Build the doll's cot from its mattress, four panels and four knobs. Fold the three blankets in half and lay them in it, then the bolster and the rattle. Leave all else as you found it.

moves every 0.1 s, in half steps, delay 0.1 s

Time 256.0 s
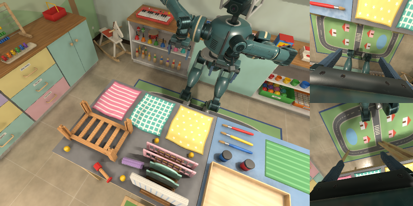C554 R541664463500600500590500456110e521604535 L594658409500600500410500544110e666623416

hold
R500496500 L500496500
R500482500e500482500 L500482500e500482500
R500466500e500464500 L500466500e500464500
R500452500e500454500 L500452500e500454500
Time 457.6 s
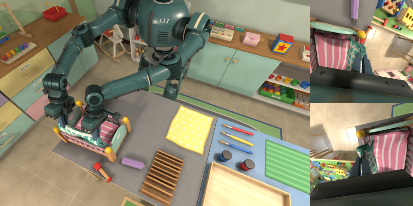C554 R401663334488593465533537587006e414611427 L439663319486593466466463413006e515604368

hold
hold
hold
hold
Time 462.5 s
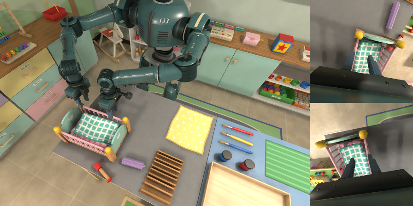C554 R413665368496599490536511593039e395611445 L452666353496599490464489407038e528600361

hold
hold
B500500501
B500500509
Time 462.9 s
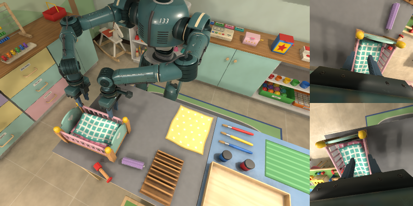C554 R413665368496599491535510593039e395610446 L452665353496599490464489407038e528599361

B500500522
B500500538
B500500552
B500500562
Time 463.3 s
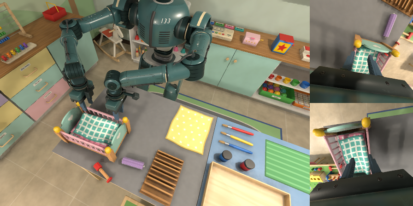C554 R422665361497599490528510595039e397610439 L462665349497599490472489405038e535599362

B500500569
B500500571
B500500570
B500500564
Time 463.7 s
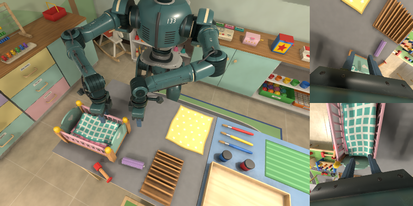C554 R447665344499599490508510599039e406610416 L488665341499599489492489401038e556599369

B500500555
B500500544
B500500529
B500500513
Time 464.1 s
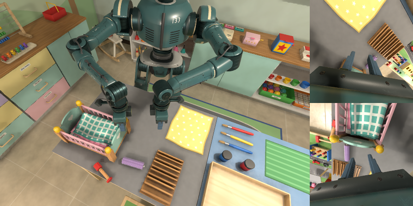C554 R467665336500599490493510599039e417610399 L509665338501599489507489401038e573599377

R498500501499500498500
hold
hold
hold
